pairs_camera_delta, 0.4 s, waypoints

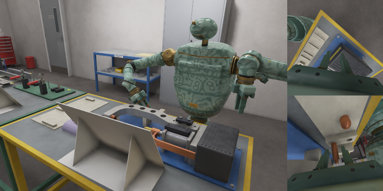R 28 87 1174, 59 80 -8, 51 -30 80, 38. L 424 59 815, -1 93 36, -10 36 -93, 30. Base. Camera 545, 2 -93 -36

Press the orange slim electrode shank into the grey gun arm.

R: position x=+0 y=+0 z=-1 rotation rx=+0.0 ry=+0.0 rz=+0.0 grip=-38 | L: position x=+0 y=+0 z=+0 | base forward=+0 left=+0 turn_left=+0.0
